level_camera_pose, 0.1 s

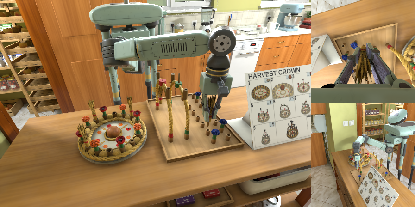R 177 353 472, 1 100 -1, -100 1 1, 17. Base. Camera 522, -2 54 84, 100 4 0
R544588368501600499400501501017 B500500500

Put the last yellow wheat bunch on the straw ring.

R533588365500600500401500511007
